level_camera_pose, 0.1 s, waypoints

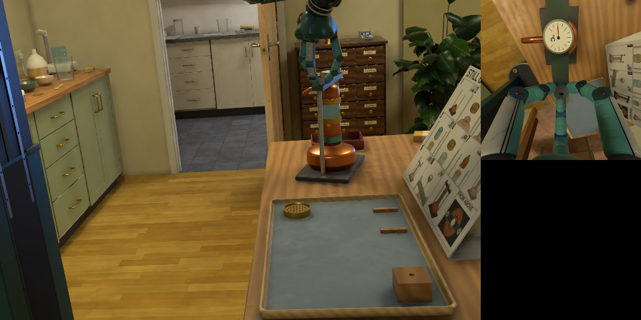R 165 225 1297, 0 100 0, 56 0 -83, 20, tips 0 -18 152, 17 10 152, -15 9 152. Base. Camera 484, -3 30 95, 100 9 0
R541556574500600500556500417020t500500500i500500500m500500500 B500500500

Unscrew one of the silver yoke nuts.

R541556574500600500555500416022t500499500i501501500m499501500
